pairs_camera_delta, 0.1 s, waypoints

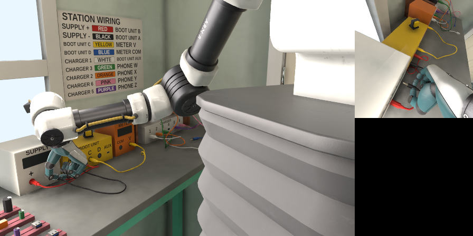R -314 168 783, -37 92 14, 54 9 84, 0, tips 18 35 105, 19 56 108, 7 45 64, -10 43 57, -22 41 52. Base. Camera 361, 0 -97 -23

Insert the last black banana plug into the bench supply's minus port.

position x=-5 y=-1 z=+4 grip=+1 thumb thumb_x=+0 thumb_y=+3 thumb_z=-1 index index_x=+0 index_y=-3 index_z=-1 middle middle_x=+0 middle_y=+0 middle_z=+0 ring ring_x=+0 ring_y=+0 ring_z=+0 little little_x=+0 little_y=+0 little_z=+0 | base forward=+0 left=+0 turn_left=+0.0
